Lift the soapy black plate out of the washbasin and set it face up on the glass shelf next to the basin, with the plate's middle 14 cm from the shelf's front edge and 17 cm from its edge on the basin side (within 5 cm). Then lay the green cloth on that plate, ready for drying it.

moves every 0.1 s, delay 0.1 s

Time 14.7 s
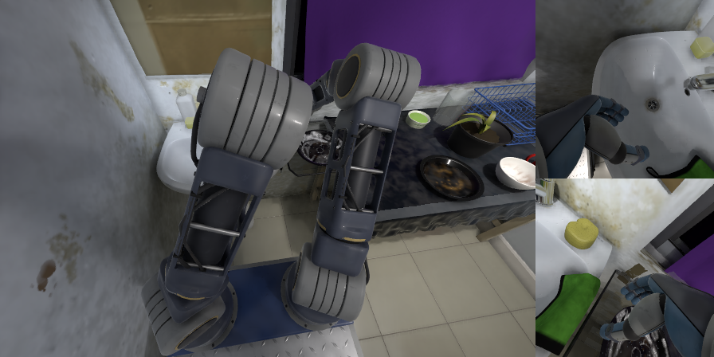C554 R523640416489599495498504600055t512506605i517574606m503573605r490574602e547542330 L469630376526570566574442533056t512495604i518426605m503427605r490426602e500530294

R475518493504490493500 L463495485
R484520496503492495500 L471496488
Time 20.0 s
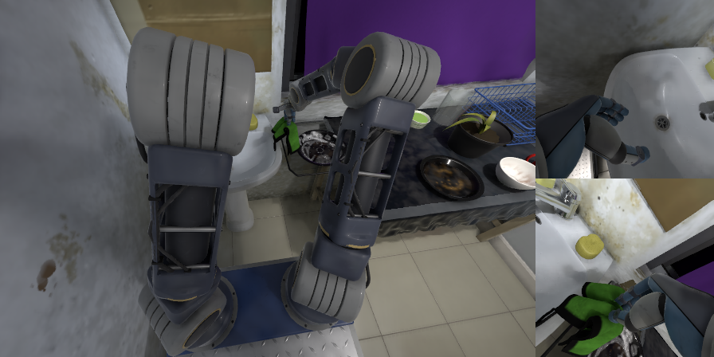C554 R523627415500600500482500598006t513527605i518545606m501545605r490538602e547536324 L453628370525571566574442534057t512495604i518426605m503426605r490426602e487525292

Ri498477489m503489495
hold
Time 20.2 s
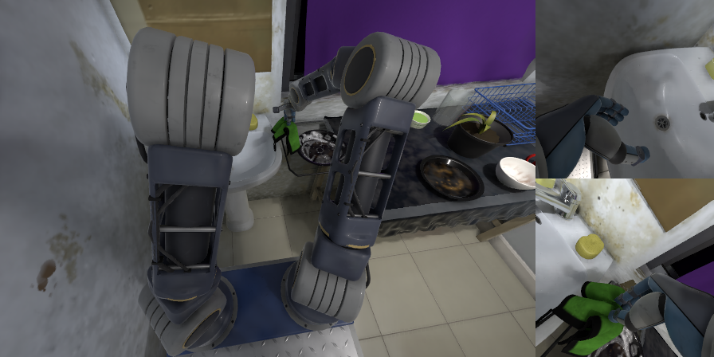C554 R523627415500600500482500598005t513527605i518545606m501545605r490538602e547536324 L453628370525571566574442534057t512495604i518426605m503426605r490426602e487525292

Ri497476488m503488494
Rt504537481
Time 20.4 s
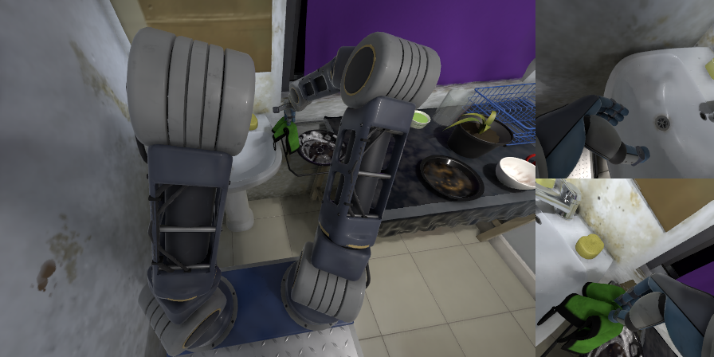C554 R523627415500600500482500598005t513527605i517545606m501544606r490538602e547536324 L453628370525571566574442534057t512495604i518426605m503426605r490426602e487525292

hold
hold
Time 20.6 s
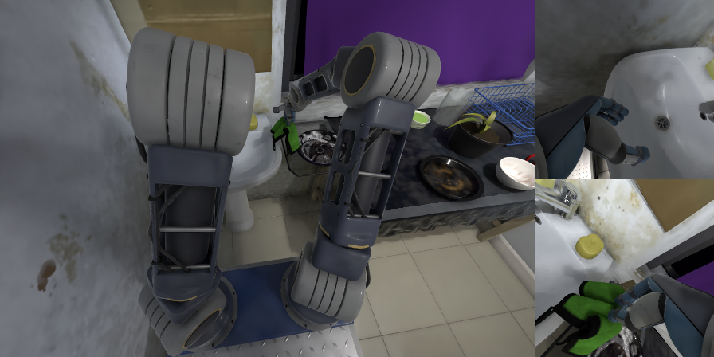C554 R523627415500600500482500598005t514527605i519545606m507544606r490538602e547536324 L453628370525571566574442534057t512495604i518426605m503426605r490426602e487525292

Rt503537481
hold
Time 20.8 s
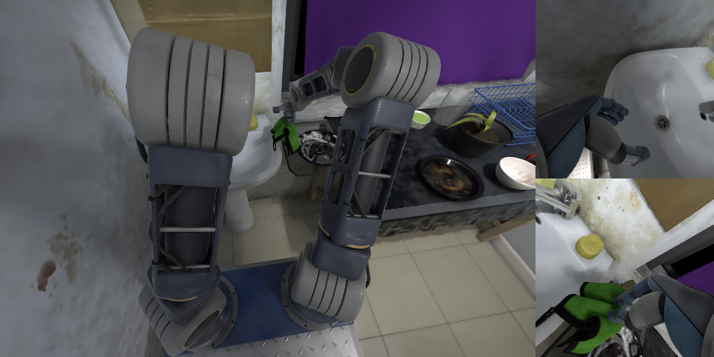C554 R523627415500600500482500598005t514527605i519544606m507544606r490538602e547536324 L453628370525571566574442534057t512495604i518426605m503426605r490426602e487525292

hold
hold
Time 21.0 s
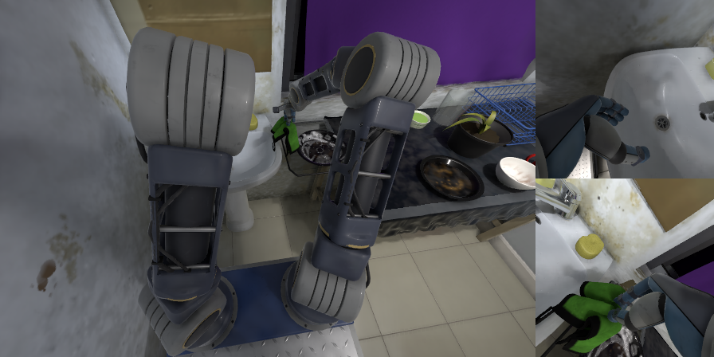C554 R523627415500600500482500598005t514527605i519544606m507544606r490538602e547536324 L453628370525571566574442534057t512495604i518426605m503426605r490426602e487525292

hold
hold
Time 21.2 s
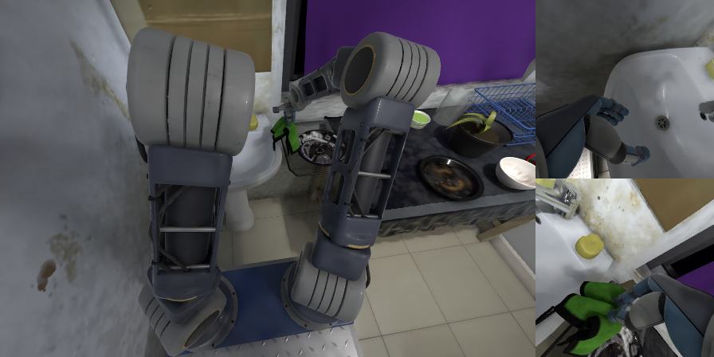C554 R523627415500600500482500598005t514527605i519544606m507544606r490538602e547536324 L453628370525571566574442534057t512495604i518426605m503426605r490426602e487525292

hold
hold
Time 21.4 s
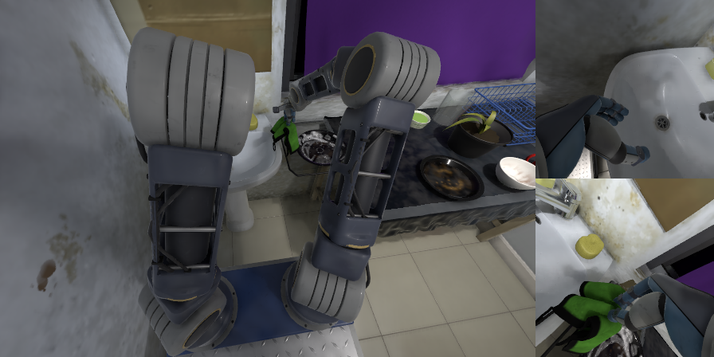C554 R523627415500600500482500598005t514527605i519544606m507544606r490538602e547536324 L453628370525571566574442534057t512495604i518426605m503426605r490426602e487525292

hold
hold
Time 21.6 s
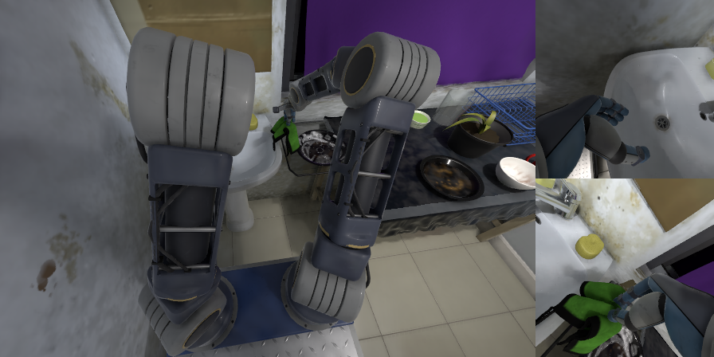C554 R523627415500600500482500598005t514527605i519544606m507544606r490538602e547536324 L453628370525571566574442534057t512495604i518426605m503426605r490426602e487525292

hold
hold
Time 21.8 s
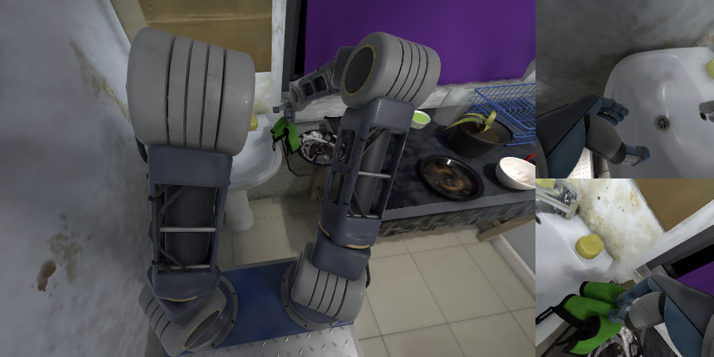C554 R523627415500600500482500598005t514527605i519544606m507544606r490538602e547536324 L453628370525571566574442534057t512495604i518426605m503426605r490426602e487525292

hold
hold
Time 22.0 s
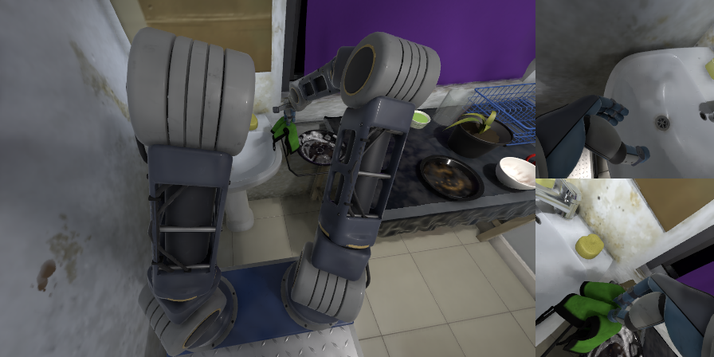C554 R523627415500600500482500598005t514527605i519544606m507544606r490538602e547536324 L453628370525571566574442534057t512495604i518426605m503426605r490426602e487525292

hold
hold
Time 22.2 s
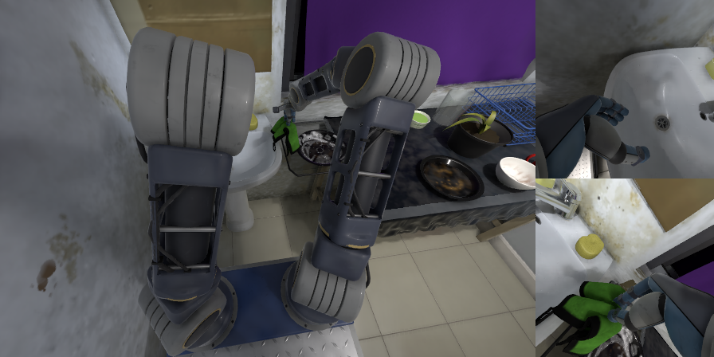C554 R523627415500600500482500598005t514527605i519544606m507544606r490538602e547536324 L453628370525571566574442534057t512495604i518426605m503426605r490426602e487525292

hold
hold
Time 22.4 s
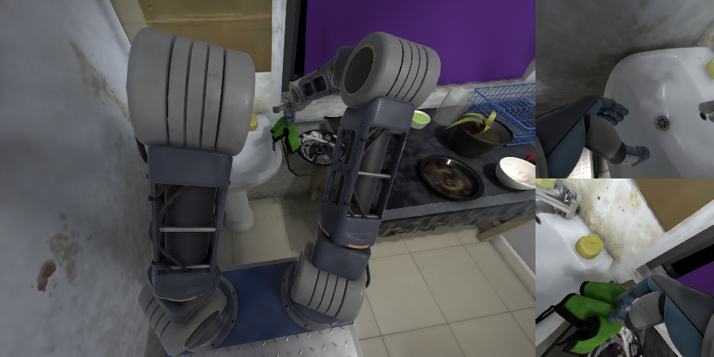C554 R523627415500600500482500598005t514527605i519544606m507544606r490538602e547536324 L453628370525571566574442534057t512495604i518426605m503426605r490426602e487525292

hold
hold
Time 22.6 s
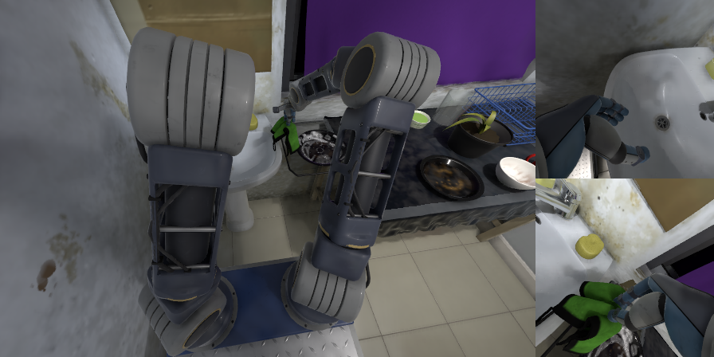C554 R523627415500600500482500598005t514527605i519544606m507544606r490538602e547536324 L453628370525571566574442534057t512495604i518426605m503426605r490426602e487525292

hold
hold
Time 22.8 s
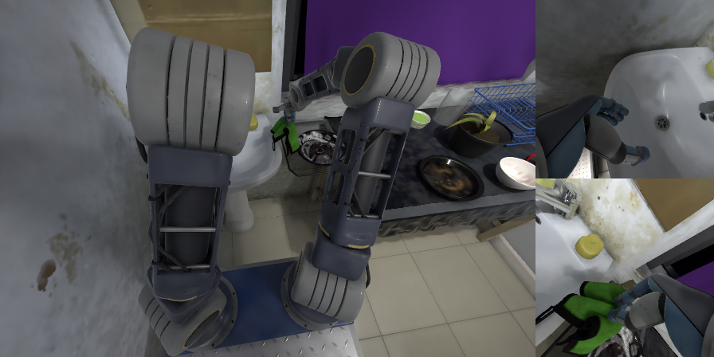C554 R523627415500600500482500598005t514527605i519544606m507544606r490538602e547536324 L453628370525571566574442534057t512495604i518426605m503426605r490426602e487525292

hold
hold
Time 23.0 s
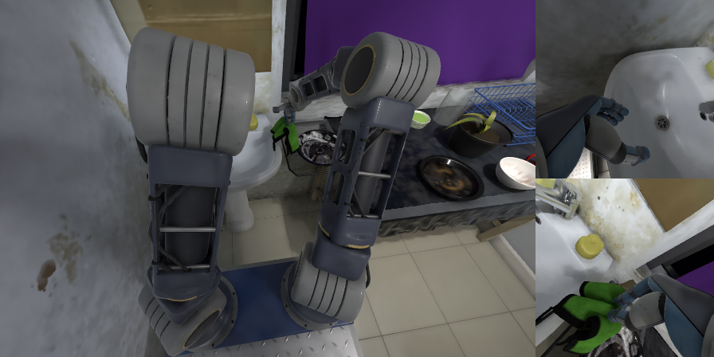C554 R523627415500600500482500598005t514527605i519544606m507544606r490538602e547536324 L453628370525571566574442534057t512495604i518426605m503426605r490426602e487525292

hold
hold
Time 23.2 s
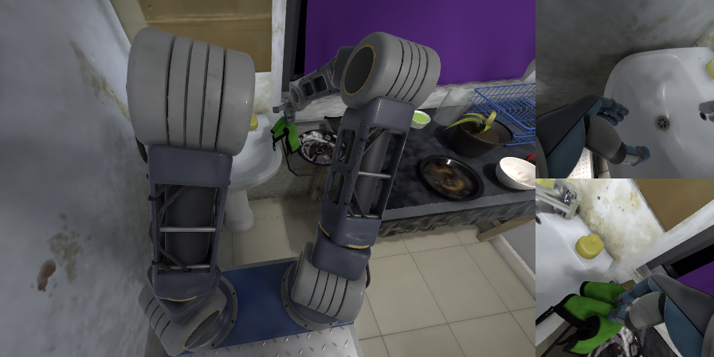C554 R523627415500600500482500598005t514527605i519544606m507544606r490538602e547536324 L453628370525571566574442534057t512495604i518426605m503426605r490426602e487525292

hold
hold
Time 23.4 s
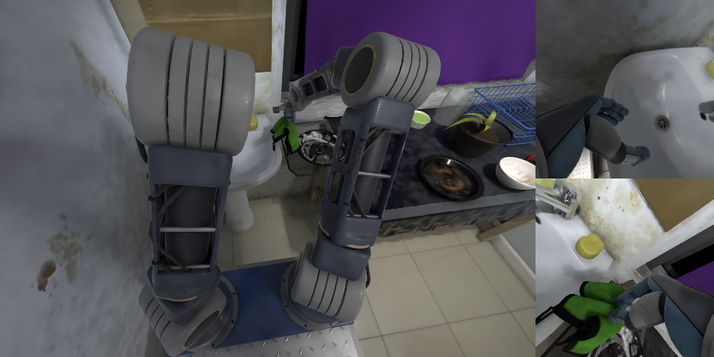C554 R523627415500600500482500598005t514527605i519544606m507544606r490538602e547536324 L453628370525571566574442534057t512495604i518426605m503426605r490426602e487525292

hold
hold
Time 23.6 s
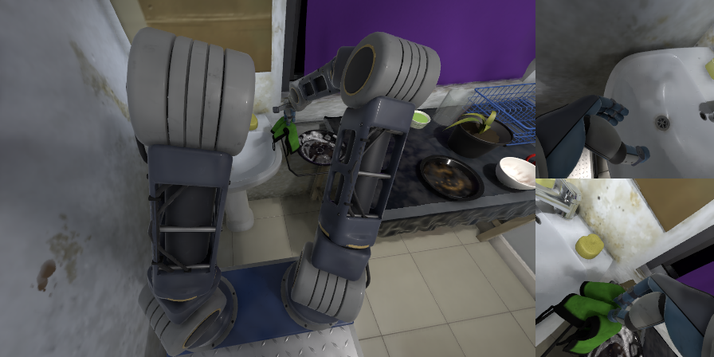C554 R523627415500600500482500598005t514527605i519544606m507544606r490538602e547536324 L453628370525571566574442534057t512495604i518426605m503426605r490426602e487525292

hold
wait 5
R514500500
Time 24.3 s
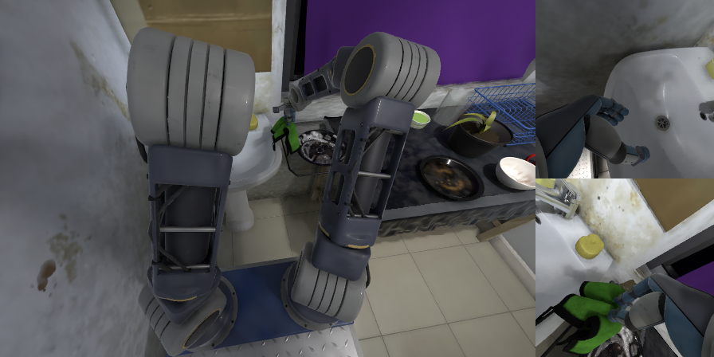C554 R523627415500600500482500598005t514527605i519544606m507544606r490538602e547536324 L453628370525571566574442534057t512495604i518426605m503426605r490426602e487525292

R529501502
R540501504
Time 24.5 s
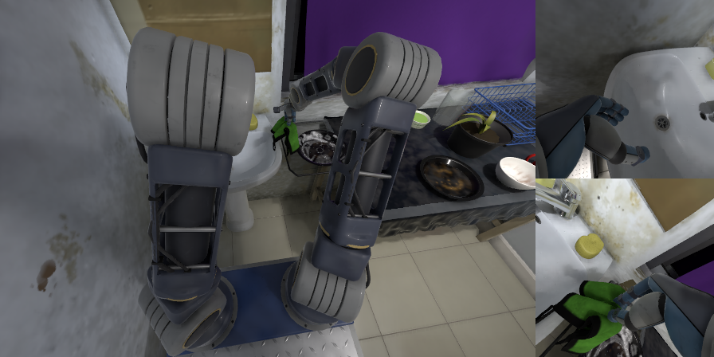C554 R525627415500600500482500598005t514527605i519544606m507544606r490538602e549536324 L453628370526571566574442534057t512495604i518426605m503426605r490426602e487525292

R546501505
R550502505
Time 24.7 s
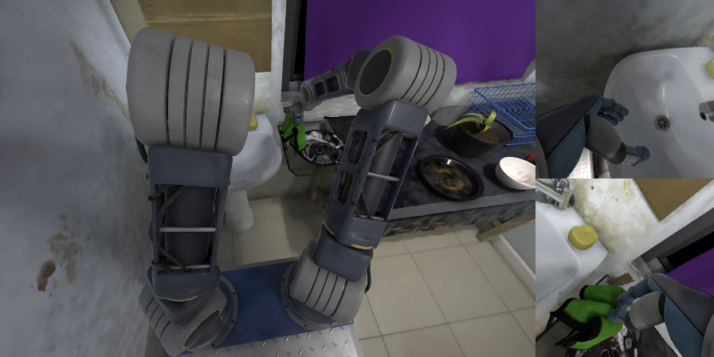C554 R533627417500600500482500598005t514527605i519544606m507544606r490538602e555538323 L453628370525571566574442534057t512495604i518426605m503426605r490426602e487525292

R550502505
R550502505
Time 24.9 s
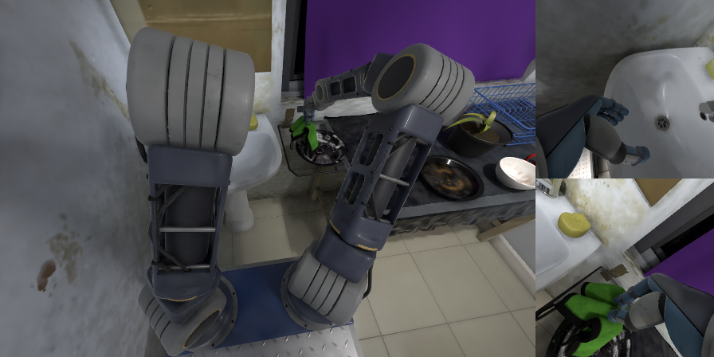C554 R545628418500600500482500598005t514527605i519544606m507544606r490538602e564541323 L453628370526570566574442534057t512495604i518426605m503426605r490426602e487525292

R550502506
R550503506e536524497
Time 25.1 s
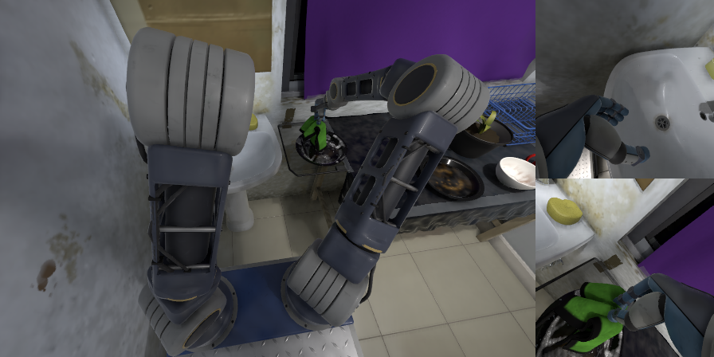C554 R556629419500600500482500598005t514527605i519544606m507544606r490538602e571545322 L453628370526570566574442534057t512495604i518426605m503426605r490426602e487525292

R548505505
R536515503
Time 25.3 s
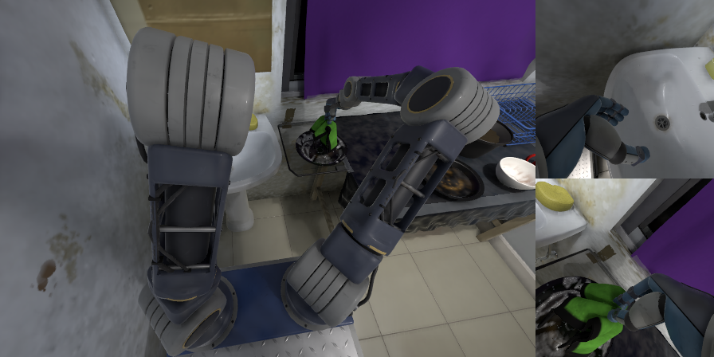C554 R567630421500600500482500598005t514527605i519544606m507544606r490538602e579550322 L453628370526570566574442534057t512495604i518426605m503426605r490426602e487525292

R520526502
R501532499
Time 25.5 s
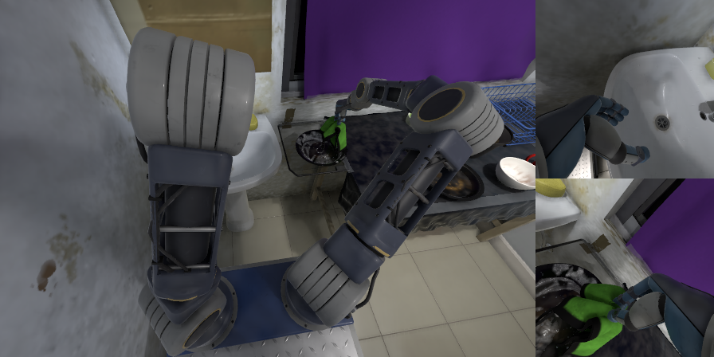C554 R573637423500600500483500598005t514527605i519544606m507544606r490538602e582559323 L450632372526570566574442533057t512495604i518426605m503426605r490426602e484529294

R486532496
R478529495
